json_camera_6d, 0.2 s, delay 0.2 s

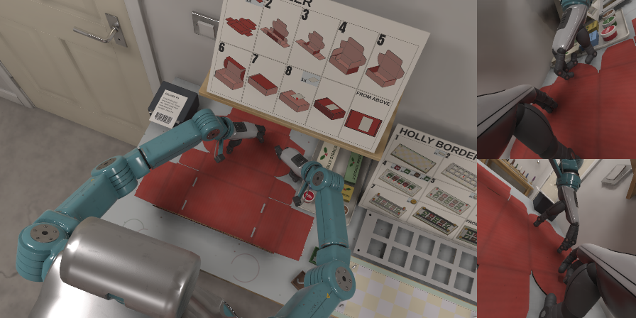R 143 22 1530, -12 20 97, -53 -84 11, 27, tips 16 18 106, 16 76 107, 6 44 75. L 21 -44 1543, 2 37 93, -92 37 -13, 90, tips 15 7 124, 21 -99 126, 4 -98 125. Base. Camera 2281, 0 -39 -92
{"right": {"position": [0.143, 0.022, 1.530], "rotation": [-0.837, 0.505, -0.211, -0.534, -0.838, 0.109], "gripper": 0.027, "thumb": [0.016, 0.018, 0.106], "index": [0.016, 0.076, 0.107], "middle": [0.006, 0.044, 0.075]}, "left": {"position": [0.021, -0.044, 1.543], "rotation": [0.393, 0.850, -0.350, -0.919, 0.370, -0.135], "gripper": 0.090, "thumb": [0.015, 0.007, 0.124], "index": [0.021, -0.099, 0.126], "middle": [0.004, -0.098, 0.125]}, "base": [0.000, 0.000, 0.000]}

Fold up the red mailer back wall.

{"right": {"position": [0.139, 0.016, 1.533], "rotation": [-0.836, 0.505, -0.212, -0.534, -0.839, 0.109], "gripper": 0.027, "thumb": [0.016, 0.018, 0.107], "index": [0.016, 0.076, 0.107], "middle": [0.006, 0.044, 0.075]}, "left": {"position": [0.020, -0.041, 1.548], "rotation": [0.392, 0.849, -0.353, -0.920, 0.364, -0.146], "gripper": 0.090, "thumb": [0.015, 0.005, 0.125], "index": [0.021, -0.099, 0.126], "middle": [0.005, -0.101, 0.126]}, "base": [0.000, 0.000, 0.000]}
